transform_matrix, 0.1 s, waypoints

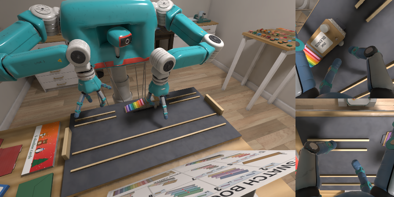R 345 -143 103, 0 0 -100, 71 71 0, 45, tips 0 -29 123, 96 0 108, 0 29 123, -96 0 108. L 394 115 71, -12 0 -99, 0 100 0, 23, tips 0 18 123, 99 0 106, 0 -18 123, -96 0 108. Base. Camera 825 -70 495, -72 23 -65, 31 95 -1
right matrix: -0.709 0.705 0.001 0.345 0.705 0.709 0.001 -0.143 0.000 0.001 -1.000 0.103; gripper: 0.045; thumb: 0.000 -0.029 0.123; index: 0.096 0.000 0.108; middle: 0.000 0.029 0.123; ring: -0.096 0.000 0.108
left matrix: -0.993 -0.001 -0.122 0.394 -0.001 1.000 0.002 0.115 0.122 0.002 -0.993 0.071; gripper: 0.023; thumb: 0.000 0.018 0.123; index: 0.099 0.000 0.106; middle: 0.000 -0.018 0.123; ring: -0.096 0.000 0.108
base: 0.000 0.000 0.000

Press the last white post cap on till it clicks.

right matrix: -0.697 0.717 0.000 0.345 0.717 0.697 -0.002 -0.144 -0.002 -0.001 -1.000 0.104; gripper: 0.046; thumb: 0.000 -0.030 0.123; index: 0.096 0.000 0.109; middle: 0.000 0.030 0.123
left matrix: -0.992 0.015 -0.122 0.394 0.014 1.000 0.005 0.115 0.122 0.003 -0.993 0.071; middle: 0.000 -0.019 0.123; ring: -0.097 0.000 0.107
